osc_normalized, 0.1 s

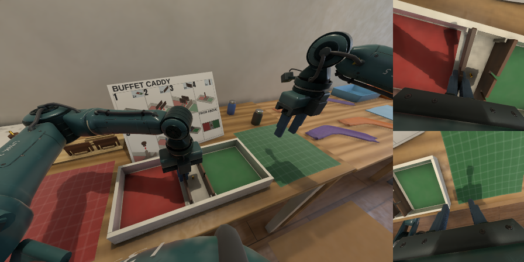R 476 -187 173, 0 0 -100, 50 -87 0, 45. L 347 107 41, 0 0 -100, 50 -87 0, 6. Base. Camera 114 17 414, 78 16 -61, 20 -98 0

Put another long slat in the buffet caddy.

[0.000, 0.000, 0.000, 0.000, 0.000, 0.000, 0.18, 0.000, 0.000, -0.012, 0.000, 0.000, 0.000, 0.62, 0.000, 0.000, 0.000]
